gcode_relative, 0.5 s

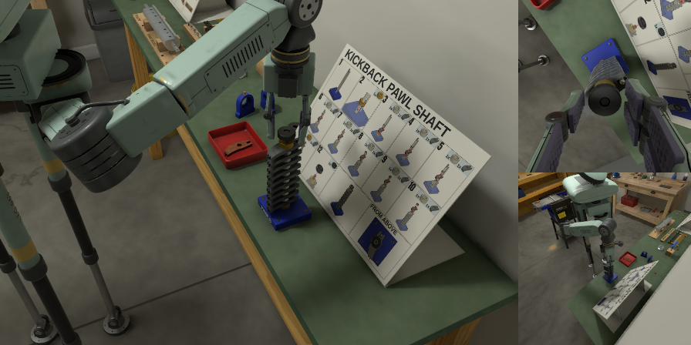R 659 -130 220, 0 0 -100, 98 -20 0, 44. Base. Camera 545 -843 761, 7 74 -67, 100 -9 0

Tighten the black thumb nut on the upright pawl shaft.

G91 G1 X0.0 Y0.0 Z0.0 A0.0 B0.0 C64.2 S43.8
